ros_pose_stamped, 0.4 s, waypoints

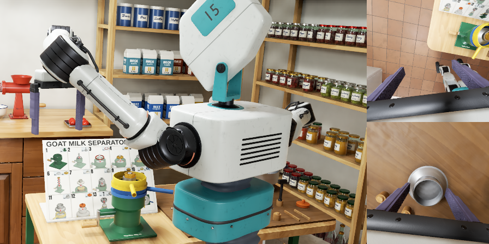R 436 -518 859, 0 0 -100, 19 -98 0, 96. L 426 310 1208, 0 0 -100, 0 -100 0, 128. Base. Camera -799 1010 1530, 70 -69 -20, -69 -72 8
right_pose: {position: {x: 0.4360, y: -0.5180, z: 0.8588}, orientation: {x: 0.995, y: 0.095, z: 0.001, w: 0.002}}
right_gripper: {position: 0.0960}
left_pose: {position: {x: 0.4257, y: 0.3100, z: 1.2077}, orientation: {x: 1.000, y: 0.000, z: 0.000, w: 0.000}}
left_gripper: {position: 0.1280}
base: {forward: 0.0000, left: 0.0000, turn_left: 0.000}

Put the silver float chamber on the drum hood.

right_pose: {position: {x: 0.4363, y: -0.5179, z: 0.8590}, orientation: {x: 0.995, y: 0.095, z: 0.002, w: 0.002}}
right_gripper: {position: 0.0648}
left_pose: {position: {x: 0.4258, y: 0.3099, z: 1.2075}, orientation: {x: 1.000, y: 0.000, z: 0.000, w: 0.000}}
